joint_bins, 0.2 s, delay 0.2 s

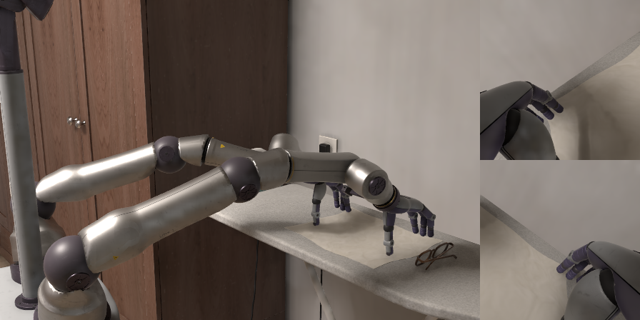R joints 3 60 39 -10 32 -14, 799 -320 910, 21 2 -98, 97 13 22, 96, tips 16 -5 137, 28 107 138, 6 108 138, -17 108 134. L joints -29 75 40 -57 44 64, 766 -66 903, 15 -6 -99, -98 -12 -14, 96, tips 17 5 137, 28 -108 138, 5 -108 138, -17 -108 134. Camera -211 -1342 1488, 46 85 -26, 88 -48 -1

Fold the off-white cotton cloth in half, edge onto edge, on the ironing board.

128 128 129 128 127 128 231 128 128 128 128 128 128 128 128 128 128 128 128 128 128 128 128 128 128 233 128 128 128 128 128 128 128 128 128 128 128 128
